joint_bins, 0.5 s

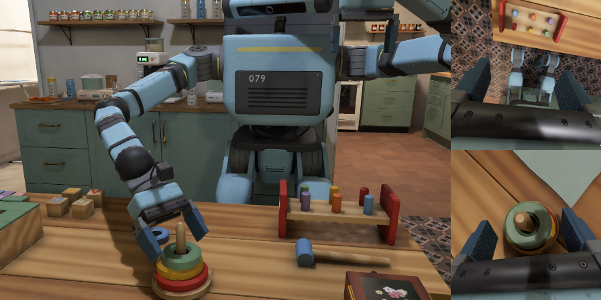R joints 68 29 -75 64 -86 41 -31, 823 -167 81, 45 60 -67, 80 -60 0, 94. L joints 97 30 -68 91 -83 115 -117, 600 166 420, 0 0 -100, 0 -100 0, 94. Torso joints 206. Camera 1405 2 410, -96 -14 -26, -14 99 0

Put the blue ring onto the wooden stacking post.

122 181 127 197 118 125 154 254 128 128 128 128 128 128 128 255 128
